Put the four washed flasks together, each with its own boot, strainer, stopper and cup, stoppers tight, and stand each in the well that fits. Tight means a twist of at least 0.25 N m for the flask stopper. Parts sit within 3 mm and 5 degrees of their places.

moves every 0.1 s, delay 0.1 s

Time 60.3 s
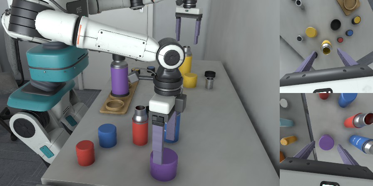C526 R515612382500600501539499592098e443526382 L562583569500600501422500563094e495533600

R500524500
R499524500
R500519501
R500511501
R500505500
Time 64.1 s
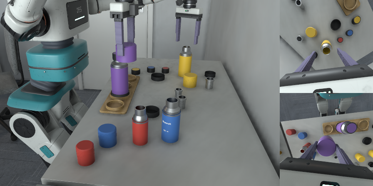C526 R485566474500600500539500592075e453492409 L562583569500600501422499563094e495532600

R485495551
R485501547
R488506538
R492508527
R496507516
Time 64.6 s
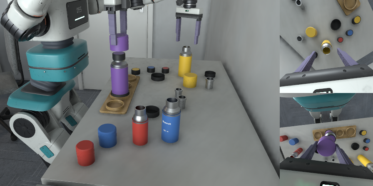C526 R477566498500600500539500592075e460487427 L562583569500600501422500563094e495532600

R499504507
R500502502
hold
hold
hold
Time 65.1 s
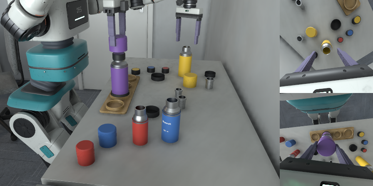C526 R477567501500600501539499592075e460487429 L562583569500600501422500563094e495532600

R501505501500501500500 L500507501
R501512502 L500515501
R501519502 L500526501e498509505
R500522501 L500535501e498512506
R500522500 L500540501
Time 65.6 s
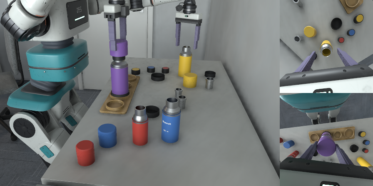C526 R477575502500600501540499592075e463489430 L562593570500600501422499563094e495536602

R500518501 L501540501
R500513501 L501535501
R499510501 L501528501
R500507500 L501517501
R500505500e499499502 L501507500
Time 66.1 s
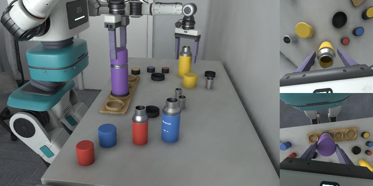C526 R477582502500600501540499592075e465492431 L562610570500600501422499563094e494544602

R499504500 L500502500
R499504500
R500503500
hold
R500501500
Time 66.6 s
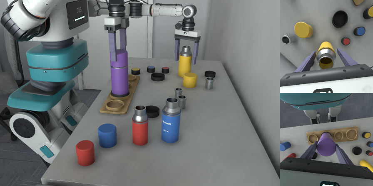C526 R477584502500600501540499592075e465491432 L562611570500600501422500563094e494544602

hold
hold
R500502500
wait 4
R500500500
hold
hold
hold
R500500500500500500517 L500500500500500500460
L500500500500500500460
L500500500500500500460
L500500500500500500460
L500500500500500500460
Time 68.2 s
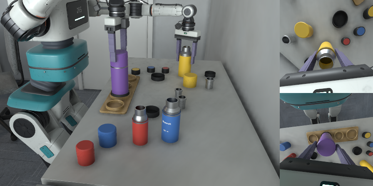C526 R477584502500600501540499592092e465492432 L563611570500600500422500563067e494544602

L500500500500500500490
R500498500 L499499500500500500490
R500494501 L498495500500500500490
R500486500 L494490498
R499475498 L487485496
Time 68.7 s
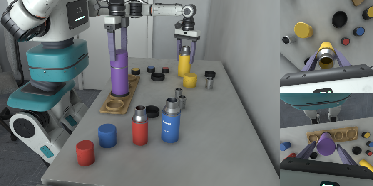C526 R477581502500600501540499592092e464491431 L561609570500600501422500563067e494544603

R500469492500502500500 L477483493
R501468481500505500500 L468483489
R501476470500507500500 L460485485
R502490460500509500500 L455490483
R503505455499510500500 L453495484
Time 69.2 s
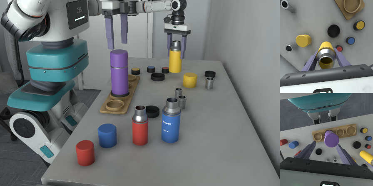C526 R478568490501600502549498587092e456488418 L543601564501600501422500563067e487543614

R504521455499510500500 L455499485e489499514
R503533461500509501500 L461500487e491498511
R501540469500508501500 L472501491
R500539477499506500500 L482502494
R500531485499503499500 L490502497
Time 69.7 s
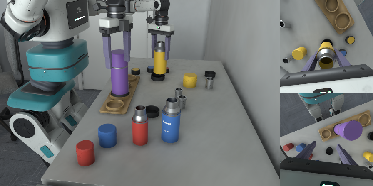C526 R479585471500600502562499578092e452496403 L525602558500600501422500563067e482543620

R500521491499502499500 L496500499
R501511496
R501505498
R500501499500500500500
R500500500
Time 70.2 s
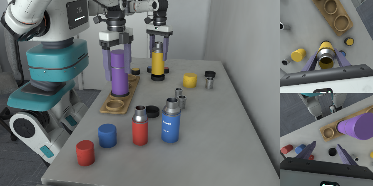C526 R479591468501600501564499577092e452499401 L524602558500600500422500563067e482543620

hold
hold
L500503500
L500506500
L500508501
L500509501
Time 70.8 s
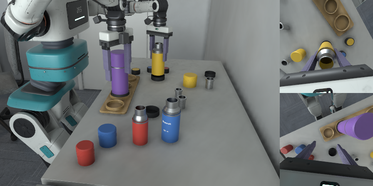C526 R479591468501600501564499577092e453499402 L524604558500600500422500563067e482544620

L500510500
L501509499
L501508500
L500507500
L500505500
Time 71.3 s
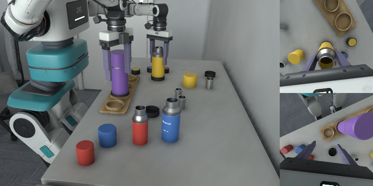C526 R479591468501600501564499577092e453499402 L525609558500600501422499563067e482546620

L500503500
L500503500
L500504500
hold
R500500500
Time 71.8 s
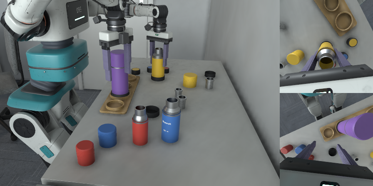C526 R479591468501600501564499577092e453499402 L525610558500600500422500563067e482546620

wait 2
L499499500
L497494500
L490487498
L481480496
L469480493
L459483492500500500500
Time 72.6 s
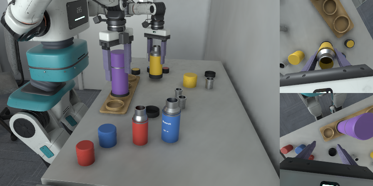C526 R479591468501600501564499577092e453499401 L519604557501600500422500563067e480544622

L453488492e491493510
L450493491
L452497491
L457501492
L467503495
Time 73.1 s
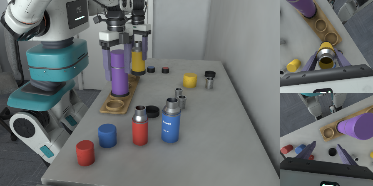C526 R479591468501600501564499577092e453499402 L494600552501600500422501563067e477543625

L477502496
L488501497
L495500498
hold
hold
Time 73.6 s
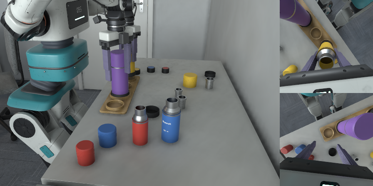C526 R479591468501600501564499577092e453499402 L485601551500600501422500563067e477543625

hold
L500503499
L500507498
L499510499
L499510500
L500507500
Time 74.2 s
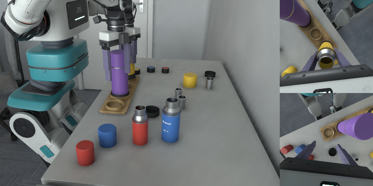C526 R479591468501600501564499577092e453499402 L485604550500600501422500563067e477545625

L500505500
L500507499
L499508499
L499509499
hold
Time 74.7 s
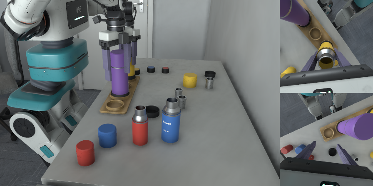C526 R479591468501600501564499577092e453499402 L485605550500600500422500563067e477545625

L499510499
L499509498
hold
hold
L499497498
L499488498
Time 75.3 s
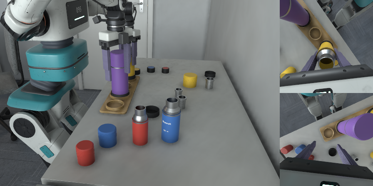C526 R479591468501600501564499577092e453499402 L485605550500600501422500563067e477545625

L499485498
L500489499
hold
hold
hold
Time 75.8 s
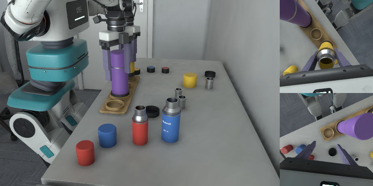C526 R479591468501600501564499577092e453499402 L485601550500600500422500563067e478544624

L500503503
L501506505
L501508503
L501508500
L500508500
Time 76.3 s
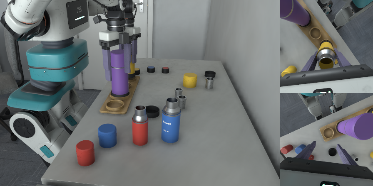C526 R479591468501600501564499577092e453499402 L485604551500600500422500563067e476545625

L499507500
L500505500
L500503500
L500502500
L500501501
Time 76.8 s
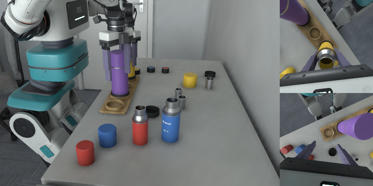C526 R479591468501600501564499577092e453499402 L485607551500600501422500563067e476546626

hold
L500500500
hold
hold
L500500500500500500517
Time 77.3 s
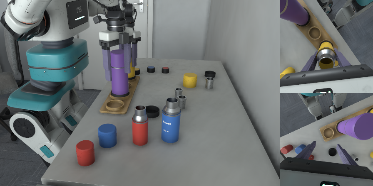C526 R479591468501600501564499577092e453499402 L485607551500600500422500563067e476546626

hold
hold
hold
hold
L500495500
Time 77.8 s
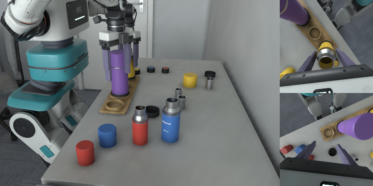C526 R479591468501600501564499577092e453499402 L485607551500600500422500563084e476546626

L500488500e502491499
Re498498501 L499476500
L499464499
L500454498500499500500
L503450498500498501500
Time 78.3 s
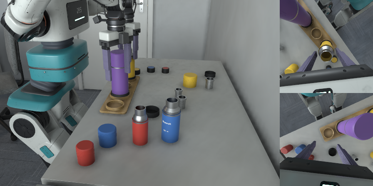C526 R479591468501600501564499577092e452498402 L485592551501600500422501562084e478539625

L511453496499494502500
L520460493498489502500e508479491
L532475488496482503500e507481491
L543489485494477503500e508492490
L550502483493475502500e510500488
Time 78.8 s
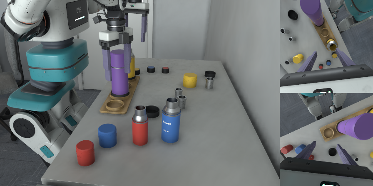C526 R479591468501600501564499577092e452498402 L499574546497600494408500540084e482530620

L553512482493474502500
L554519482493474501500
L555523483493474500500
L555524485493475498500
L555524486493476498500
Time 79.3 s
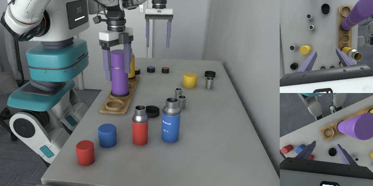C526 R479591468501600501564499577092e452498402 L528583536500598480400499494084e488535612

L555524487493476497500
L556524488494476497500
L557524489494476496500
L558523490494477495500
L558524491494477495500
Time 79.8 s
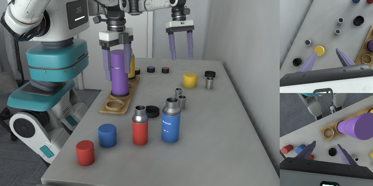C526 R479591468501600501564499577092e452498402 L558595530515595472412499452084e495542602

L558524491495478495500
L553525494496480495500e510508472
L546524497497482495500
L535520500498486496500
L522517500498491497500
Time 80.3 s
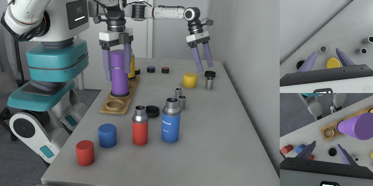C526 R479591468501600501564499577092e452498402 L583607527530592473434499425084e500547586

L512511500
L504506500500498498500
L501502499
hold
L500501500500500500500
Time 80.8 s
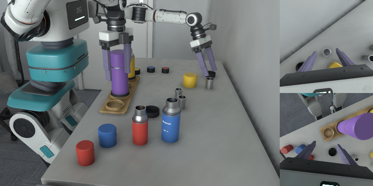C526 R479591468501600501564499577092e452498402 L587610527533591474437500422084e500548585

hold
L500500500
hold
L500501500500500500481
L499505500
L499511501
L500517501
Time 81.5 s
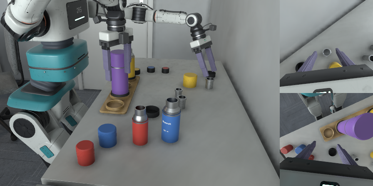C526 R479591468501600501564499577092e452498402 L586612527533591474437500422065e500550585

L500518500
L499513499
L499507500
hold
hold
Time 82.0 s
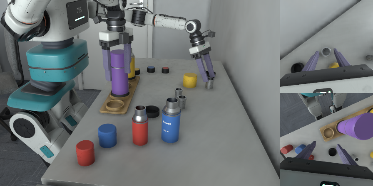C526 R479591468501600501564499577092e452498402 L586619527533591474437500422065e499553584

hold
L500500500500500500460
L500500500500500500460
L500500500500500500460
hold
L500500500500500500460
L500500500500500500490
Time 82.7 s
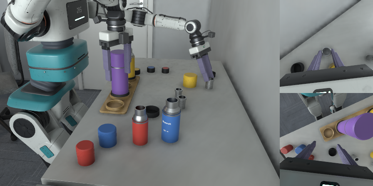C526 R479591468501600501564499577092e452498402 L586619528533591474437500422041e499553584

L500497500500500500490
L499492500500500500490
L498483501500501500500
L495473501500502500500
L489464502500504501500
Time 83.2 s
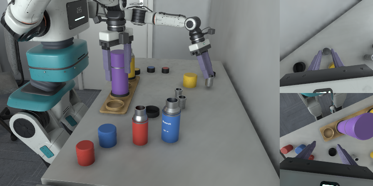C526 R479591468501600501564499577092e452498402 L585612528533591473436500423041e499550587

L482459504500506501500e495480522
L472461507500508500500
L462465509500511501500
L454471509500514501500
L449476510499516501500
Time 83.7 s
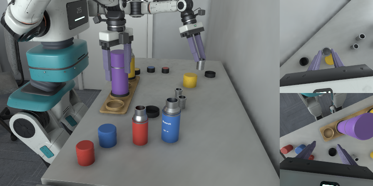C526 R479591468501600501564499577092e452498402 L568592531528591468424501435041e494542603

L446479511499516501500
L446481512500517501500e478492533
L446482512501517501500
L447482511500517502500
L447482511500517502500
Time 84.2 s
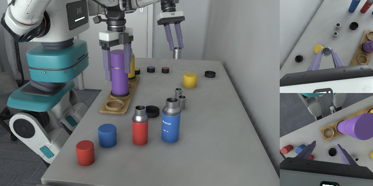C526 R479591468501600501564499577092e452499402 L539581538518591461408501461041e482539621

L446481512500516501500
L445480512500516501500
L445480512500517501500
L445481512500517502500e476494518
L444484513500517502500e474492517
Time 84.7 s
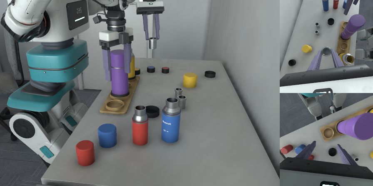C526 R479591468501600501564499577092e452498402 L510570544505591458401501490041e468537632

L447489512500516501500
L452497510500515501500
L461503508500512501500
L473506507500508501500
L484506505500505501500
